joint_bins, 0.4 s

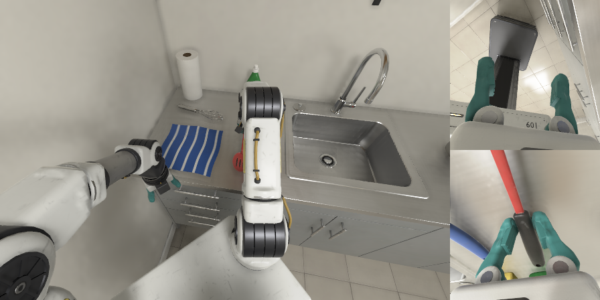R joints 35 46 -1 83 0 46 8, 463 -477 950, 6 -6 -100, 70 71 0, 19. L joints -38 12 2 117 0 51 39, 338 -47 1043, 0 0 -100, 0 -100 0, 72. Torso joints 702. Camera 5 -46 1598, 51 -35 -79, -57 -82 0

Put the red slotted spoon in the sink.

139 76 131 178 126 127 99 33 128 129 128 127 128 128 128 255 128
